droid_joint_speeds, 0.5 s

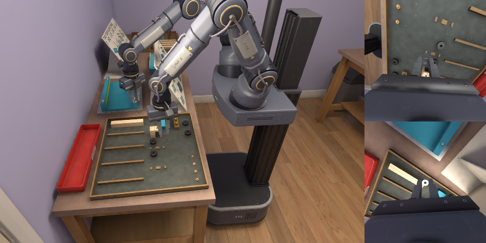R joints -37 70 -23 61 5 61 71, 564 49 118, 0 0 -100, -73 -68 0, 17. L joints 9 34 0 109 -33 39 -60, 432 273 104, -1 0 -100, 97 23 0, 17. Torso joints 587. Base. Camera 408 985 713, -6 -78 -62, -100 7 0

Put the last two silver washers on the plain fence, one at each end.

[0.36, -0.14, -0.05, 0.07, -0.04, -0.05, -0.29, 0.89, -0.41, 0.38, 0.10, -0.45, 0.05, 0.23, 0.29, 0.89, 0.000, 0.000, 0.000, 0.000]
